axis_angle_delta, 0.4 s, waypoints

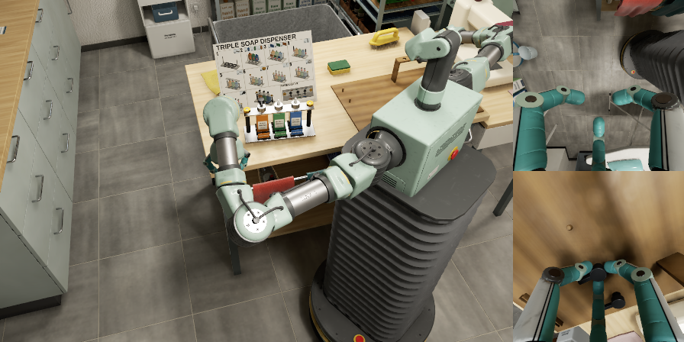R 294 -692 29, 0 0 -100, 2 -100 0, 23, tips 0 -19 147, 16 9 147, -17 10 147. L 321 458 314, 0 0 -100, 0 -100 0, 44, tips 0 30 132, 26 -15 133, -26 -15 133. Base. Camera -349 936 1231, 51 -44 -74, -69 -73 -4

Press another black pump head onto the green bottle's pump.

right position: 0.0 -0.1 0.6; rotation: -0.12 0.07 0.99 0.1; gripper: 0.4; thumb: 0.0 1.8 -1.0; index: -2.2 -1.2 -1.5; middle: 2.3 -1.3 -1.5
left position: 0.0 0.0 0.0; rotation: -0.99 -0.10 -0.03 0.1; gripper: 4.4; thumb: 0.0 0.0 0.0; index: 0.0 0.0 0.0; middle: 0.0 0.0 0.0
base: 0.0 0.0 0.0
